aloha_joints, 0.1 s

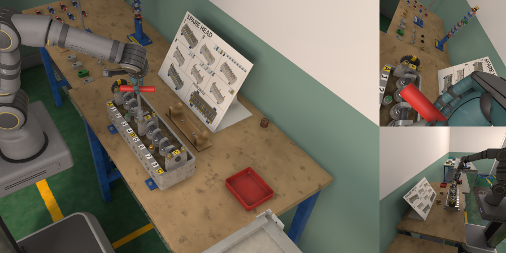R joints 20 8 -12 103 40 73 -101, 424 -97 294, -1 0 -100, 56 83 -1, 14, tips 12 23 105, 18 49 106, 4 50 105. Torso joints 585. Base. Camera 29 -981 1101, 39 58 -72, 84 -54 2
[0.356, 0.133, -0.202, 1.805, 0.705, 1.268, -1.766, 0.17, 0.012, 0.023, 0.105, 0.018, 0.049, 0.106, 0.004, 0.050, 0.105, 0.585, 0.000, 0.000, 0.000]

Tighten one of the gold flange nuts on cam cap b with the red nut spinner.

[0.340, 0.074, -0.205, 1.874, 0.701, 1.156, -1.635, 0.00, 0.015, 0.044, 0.098, 0.017, 0.035, 0.100, 0.004, 0.044, 0.103, 0.586, 0.000, 0.000, 0.000]
